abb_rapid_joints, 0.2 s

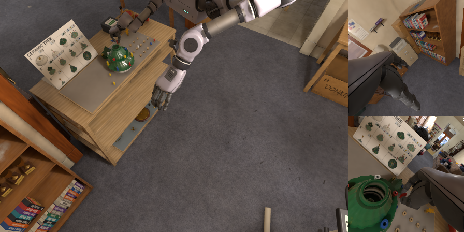R joints -35 26 119 -16 -75 86, 262 -459 1044, 2 0 -100, 41 -91 1, 0, tips 15 36 124, 21 58 125, 5 45 63, -12 42 56, -28 39 51. L joints -5 128 127 86 -36 55, 488 386 1466, 0 0 -100, -100 0 0, 96, tips 15 12 123, 26 -105 124, 5 -106 125, -16 -106 122, -40 -102 103. Torso joints 802. Base. Camera 793 799 2172, -32 -39 -86, -75 66 -2
T_ROB_R: MoveAbsJ [-34.8,26.4,118.5,-16.2,-75.2,86.3], vmax, fine, tool0;
T_ROB_R: g_MoveTo 0.1;
T_ROB_R: Set_thumb [14.8,36.5,124.3];
T_ROB_R: Set_index [21.4,58.3,125.2];
T_ROB_R: Set_middle [5.0,44.9,63.0];
T_ROB_R: Set_ring [-11.7,42.4,55.9];
T_ROB_R: Set_little [-27.6,39.4,50.9];
T_ROB_L: MoveAbsJ [-5.0,128.5,127.4,86.1,-35.7,54.6], vmax, fine, tool0;
T_ROB_L: g_MoveTo 96.0;
T_ROB_L: Set_thumb [15.0,12.0,123.1];
T_ROB_L: Set_index [25.9,-105.4,124.4];
T_ROB_L: Set_middle [5.0,-106.2,125.3];
T_ROB_L: Set_ring [-16.1,-106.3,121.7];
T_ROB_L: Set_little [-39.7,-102.0,103.2];
Set_torso [801.5];
Set_base [0.0,0.0,0.0];

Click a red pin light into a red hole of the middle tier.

T_ROB_R: MoveAbsJ [-31.2,26.7,116.9,-14.9,-76.7,84.9], vmax, fine, tool0;
T_ROB_R: g_MoveTo 0.0;
T_ROB_R: Set_thumb [17.0,45.0,121.9];
T_ROB_R: Set_index [20.5,50.2,122.5];
T_ROB_R: Set_middle [5.0,44.9,62.9];
T_ROB_R: Set_ring [-11.6,42.4,55.8];
T_ROB_R: Set_little [-27.3,39.5,50.8];
T_ROB_L: MoveAbsJ [-5.0,128.4,127.3,86.1,-35.7,54.5], vmax, fine, tool0;
